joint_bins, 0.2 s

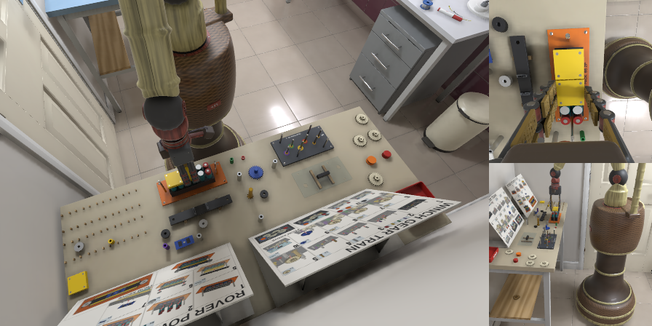R joints 29 11 38 103 0 27 73, 442 -230 86, 0 0 -100, -98 21 0, 45. Torso joints 250. Base. Camera 812 -298 774, -38 29 -88, 57 82 2

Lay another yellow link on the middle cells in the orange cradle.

128 128 128 128 128 128 128 116 128 128 128 128
